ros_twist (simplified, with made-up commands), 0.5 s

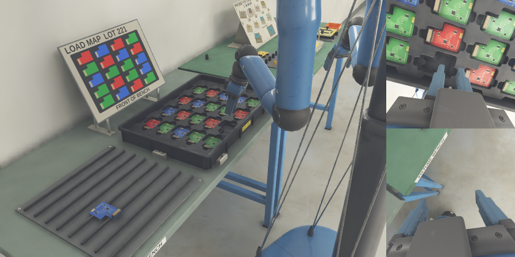R 341 -474 114, 39 -20 -90, -45 -89 0, 94. L 387 135 92, 23 11 -97, 44 -90 0, 25. Base. Camera -486 962 729, 69 -51 -51, -62 -79 -4

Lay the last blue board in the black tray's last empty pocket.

right_twist: {linear: {x: 0.000, y: 0.000, z: 0.000}, angular: {x: 0.00, y: 0.00, z: 0.00}}
right_gripper: {position: 0.094}
left_twist: {linear: {x: -0.054, y: 0.230, z: 0.008}, angular: {x: 0.01, y: 0.00, z: 0.58}}
left_gripper: {position: 0.025}
cmd_vel: {linear: {x: 0.000, y: 0.000}, angular: {z: 0.000}}
